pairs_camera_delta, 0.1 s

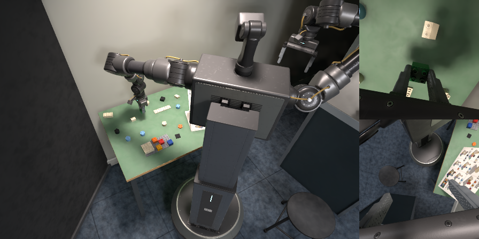R 507 -246 1070, -13 77 62, -84 -42 35, 110. L -260 -68 1657, -1 65 76, -55 -64 54, 30. Base. Camera 2022, 1 -65 -76

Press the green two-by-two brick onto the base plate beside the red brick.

R: position x=+0 y=+0 z=+0 | L: position x=+37 y=+32 z=-28 rotation rx=-0.3 ry=+0.6 rz=+0.3 grip=-30 | base forward=+0 left=+0 turn_left=+0.0
